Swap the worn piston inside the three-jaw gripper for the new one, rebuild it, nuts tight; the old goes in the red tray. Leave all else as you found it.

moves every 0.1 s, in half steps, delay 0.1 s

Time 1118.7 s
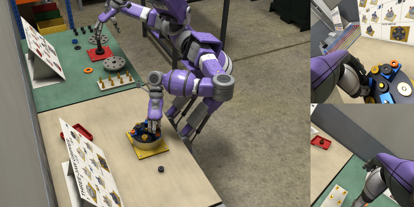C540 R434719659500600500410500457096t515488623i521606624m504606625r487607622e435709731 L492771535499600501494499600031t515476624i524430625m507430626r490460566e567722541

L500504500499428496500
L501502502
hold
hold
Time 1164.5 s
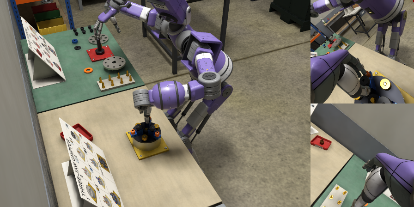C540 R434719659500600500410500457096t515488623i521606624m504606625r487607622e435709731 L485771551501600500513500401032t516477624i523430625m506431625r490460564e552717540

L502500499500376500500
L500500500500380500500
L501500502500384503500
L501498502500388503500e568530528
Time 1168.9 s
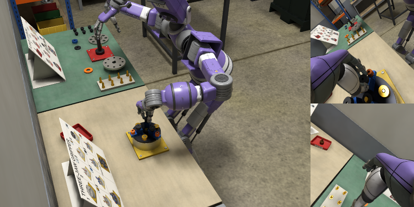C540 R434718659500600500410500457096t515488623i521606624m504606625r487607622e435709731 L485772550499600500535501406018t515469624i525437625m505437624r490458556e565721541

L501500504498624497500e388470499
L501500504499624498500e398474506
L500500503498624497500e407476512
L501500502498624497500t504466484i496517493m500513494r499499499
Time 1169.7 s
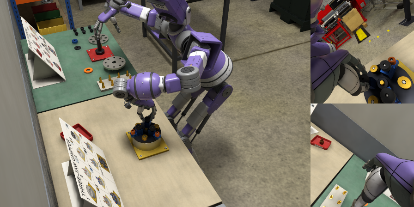C540 R434719659500600500410500457096t515488623i521606624m504606625r487607622e435709731 L485772551499600501405500467017t517469624i525436625m506437624r489457555e531712543

Lt502467485i496519493
hold
Lt502470487i496517494m500512495
Lt501486496i498508498m500505498
L502500499500496500500t500501500i501500500m500499500
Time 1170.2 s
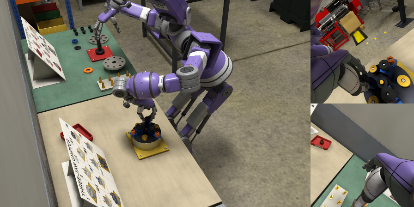C540 R434718659500600500410500457096t515488623i521606624m504606625r487607622e435709731 L485772551500600500405500469018t517469624i524436625m506437624r489457555e530712543

L502498499500484500500i501499500
L500498500500472500500t500501500i500498500m500498500
L500496500500444500500t500501500i500498500m500498500e518498496
L500496500500408500500t500503500i500496500m500497500
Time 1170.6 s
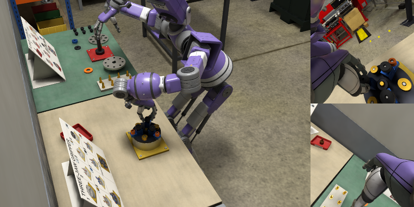C540 R434719659500600500410500457096t515488623i521606624m504606625r487607622e435709731 L485771551500600501408500460023t517472624i525434625m506435625r489457555e531712542

L502498499500386500500t499505500i499496500m500496501r500502504
L502502499500380500500i499498500r501503506e577516488
L502500499500378500500t499502500r501503507
L501498502500378500500t499500500m501499500r500501506
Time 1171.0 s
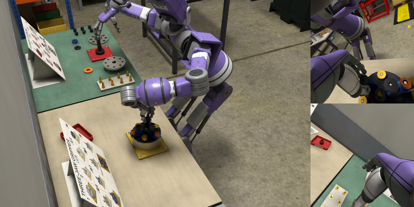C540 R434719659500600500410500457096t515488623i521606624m504606625r487607622e435709731 L485771550500600500458500409031t516476624i524430626m506431625r489459559e542714540

L501500502501380502500r500500504
L500500500501378502500r500500503
L502500499501376502500
L501498502500378503500r500500501
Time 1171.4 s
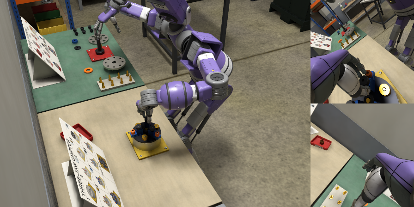C540 R434719659500600500410500457096t515488623i521606624m504606625r487607622e435709731 L485771551501600500542499409031t515477624i524430625m507430625r490460565e563720541

L501498502500382503500
L498498501500392503500
L498498501498398501500
L498498501498398501500
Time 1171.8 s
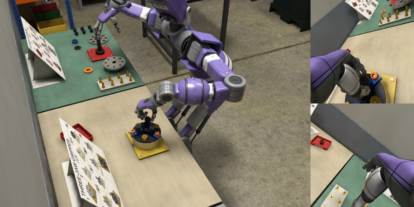C540 R434718659500600500410500457096t515488623i521606624m504606625r487607622e435709731 L485771551501600500595499469031t515476624i524430625m507430625r490460566e581727546

L498500501498398501500
L498500501498398501500
L500500500498396501500
L500500500500390500500
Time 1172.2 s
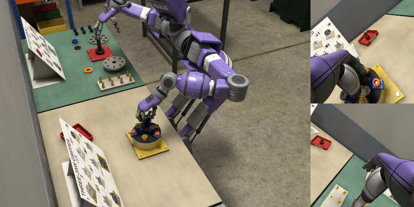C540 R434718659500600500410500457096t515488623i521606624m504606625r487607622e435709731 L485771551501600500592499540031t515476624i524430625m507430625r490460566e582727546

Re502500499 L500500500500384500500e393456467
L497498500499378498500
L496496498496376498500e355438484
L498502501498378497500
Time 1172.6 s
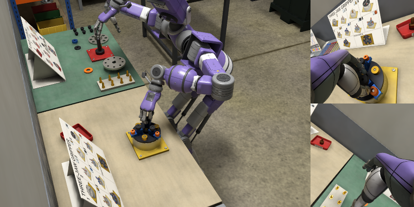C540 R434718659500600500410500457096t515488623i521606624m504606625r487607622e435709731 L485771551499600501535499594031t515476624i524430625m507430625r490460566e563719541

L500502500498378497500e381462507
L501504502500408497500
L500502500499452498500
hold
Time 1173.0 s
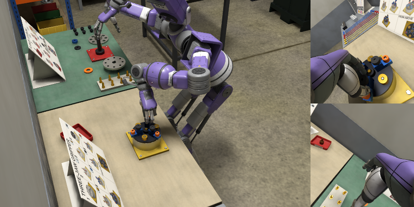C540 R434719659500600500410500457096t515488623i521606624m504606625r487607622e435709730 L485771551499600500457500590031t515476624i524430625m507430625r490460566e540712541

hold
L501500502500502497500t500499500i500501500m500501500
Lt500495500i500506500m500505500
L500500500500504500500
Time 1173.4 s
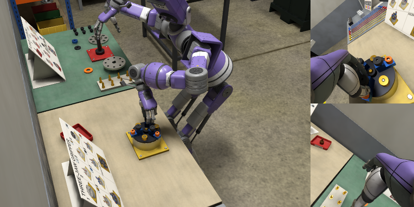C540 R434718659500600500410500457096t515488623i521606624m504606625r487607622e435709731 L485772551500600500452500588031t515476624i524430625m507431625r490460566e539712541

L500500500500508500500t500495500i499506500m500505500
L500500500500510500500t500495500i499501500m499500500
L500500500500512500500t500493499i499504499m500503499
L500500500500524500500t501480493i499511496m499510496r500499498
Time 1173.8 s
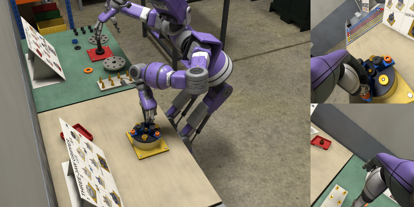C540 R434718659500600500410500457096t515488623i521606624m504606625r487607622e435709731 L485772551500600499456501590023t516472625i524435626m506435626r490460566e539712541

L500500500500560500500t503469487i498518494m499516493r500500497e548502496
L500500500502596499500t503466484i497519493m499517492r500500497
L500500500501618502500t503466484i497519493m500517492r500500497
L502500499501622502500i497520493r500500497
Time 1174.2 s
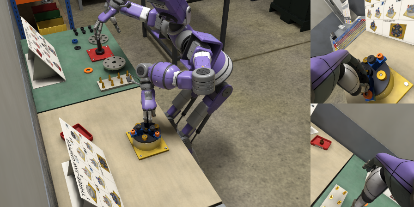C540 R434718659500600500410500457096t515488623i521606624m504606625r487607622e435709731 L485772551500600500495500600018t516469624i524436625m505437625r490460563e549713540

L500500500501622502500t503467485r500500497
L498500501500616500500i496519493r500499497
L498500501500614500500
L500500500500608503500t505466485r500499497
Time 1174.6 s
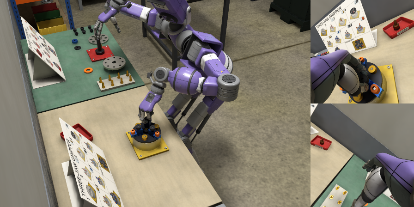C540 R434718659500600500410500457096t515488623i521606624m504606625r487607622e435709731 L485772551501600500571499570018t514469624i525437625m506436625r490459560e575724544

L500500500500604503500
L498500501501602502500
L498500501500602500500m499517493r500499499
L498500501500606500500
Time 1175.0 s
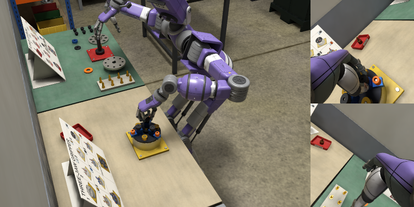C540 R434718659500600500410500457096t515488623i521606624m504606625r487607622e435709731 L485772550500600500600500504018t514470624i525437625m506437625r490458557e583728547

L498500501500606500500
L498502501500612500500
Re502500499 L498500501500620500500e408464473
L500500503500622500500
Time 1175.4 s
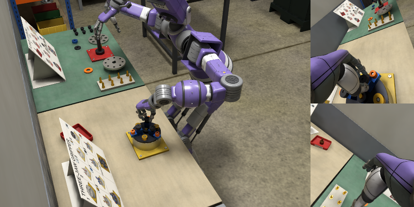C540 R434718659500600500410500457096t515488623i521606624m504606625r487607622e435709731 L485772550500600500575500434017t515470624i525437625m505437625r490457556e574724543

L500500503499622498500
L501500504499624498500e384472492
L500500503500624497500
L500500503498622497500e399474508
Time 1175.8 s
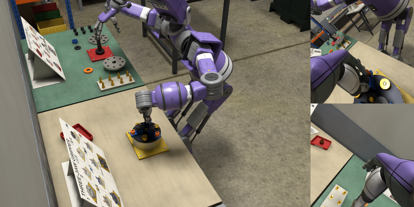C540 R434718659500600500410500457096t515488623i521606624m504606625r487607622e435709731 L485772550499600500498500400017t516470624i525437625m505438625r490457556e552717540

L500500503498624497500e411472514
L501500502498624497500
L501500502498620497500
L501500502499586498500e469488509
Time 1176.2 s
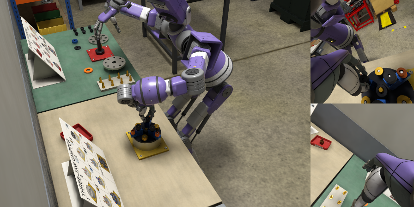C540 R434719659500600500410500457096t515488623i521606624m504606625r487607622e435709731 L485772551499600501423500436017t517470624i525437625m505438625r490457556e534713542

L500500500499540498500
Lt502465484i496520492m501514493
hold
L500500500497500500500t501470488i496517494m500512495
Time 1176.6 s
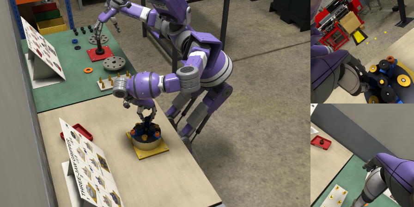C540 R434718659500600500410500457096t515488623i521606624m504606625r487607622e435709731 L485772551500600501405500469017t517470624i525437625m505438625r490457556e530712543

L502498499497498500500t500487496i498507498m499506498
L502498499498494501500t501500500i500499500m499500500
L500498500500484500500t501501500m499500500
L500498500500472500500t501501500i500498500m499499500
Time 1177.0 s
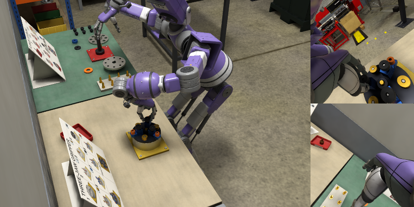C540 R434718659500600500410500457096t515488623i521606624m504606625r487607622e435709731 L485772551500600500405500468020t516471624i525436626m506437625r490457556e531711543

L500498500500440500500t500501500i500498500m500498500
L502498499500404500500t500504499i500496499m500496499e541506491
L502498499500384500500t499505500i499495500m501494500r500502505
L502500499500380500500t499503500i499497500r500502506
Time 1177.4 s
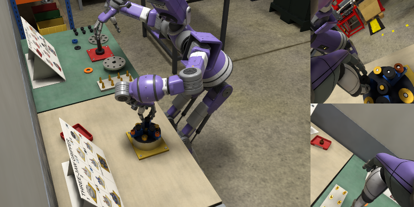C540 R434719659500600500410500457096t515488623i521606624m504606625r487607622e435709731 L485771551500600500426500433025t517474624i525433625m505435625r490457556e535713542

L500500500500378500500r500502506
L500500500501380502500r500500505e603518498
L500500500501378502500r500500504
L501500502501378502500
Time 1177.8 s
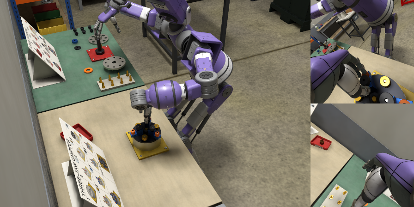C540 R434719659500600500410500457096t515488623i521606624m504606625r487607622e435709731 L485771550501600499503499400032t516477624i524430626m506430625r490460563e552716540

L501500502501378502500
L501498502500378503500
L500498500500386503500
L500498500500392503500
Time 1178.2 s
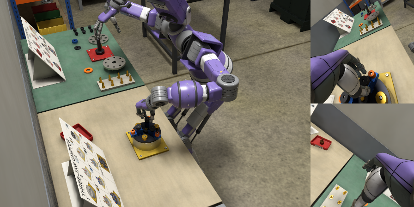C540 R434718659500600500410500457096t515488623i521606624m504606625r487607622e435709731 L485771551501600500577499437032t516477624i524430626m506430625r490460566e574724543

L501500502498398501500
L501500502500398500500
L498500501501398502500
L498500501498396501500
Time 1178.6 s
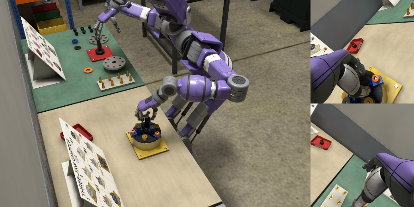C540 R434718659500600500410500457096t515488623i521606624m504606625r487607622e435709731 L485771551501600500600499506032t516477624i524430626m506430625r490460566e583728547

L498500501498396501500
L498498501500388500500
Re502500499 L499498498500382500500e387454466
L499500498499378498500
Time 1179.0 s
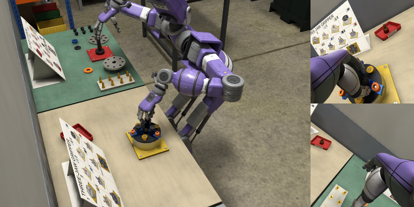C540 R434718659500600500410500457096t515488623i521606624m504606625r487607622e435709731 L485771551500600501569500573032t516477624i524430626m506430625r490460566e575724544

L500498497498378497500e364444485
L501504502499380496500
L500504500499382496500e382462509
L500506503499412496500
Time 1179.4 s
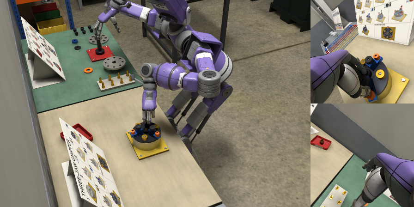C540 R434719659500600500410500457096t515488623i521606624m504606625r487607622e435709730 L485771550499600501490499600032t516477624i524430626m506430625r490460566e549715540

L500500500499458498500e465482507
hold
hold
L501500502500500497500
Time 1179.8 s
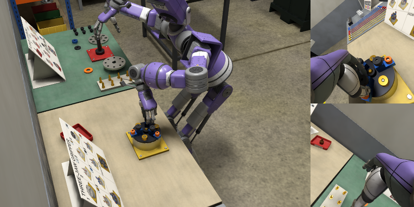C540 R434719659500600500410500457096t515488623i521606624m504606625r487607622e435709730 L485772550499600500452500588032t516477624i524430625m506430625r490460566e539711541

hold
Lt499496500i499505500m500504500
L500500500500502500500t499495500i499506500m500505500
L500500500500506500500t500495500i500506500m500505500
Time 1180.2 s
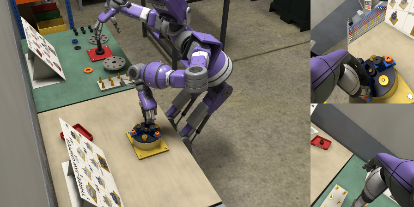C540 R434718659500600500410500457096t515488623i521606624m504606625r487607622e435709730 L485772551500600500452500588031t515476624i524431626m506431625r490460566e538711541

L500502500500508500500t500495500i500506500m500505500
L500502500500510500500t500495500i500501500m500501500
L498500501500514500500t501490497i499506498m500505498
L500500503500528500500t502476491i498513495m500511494r500500497
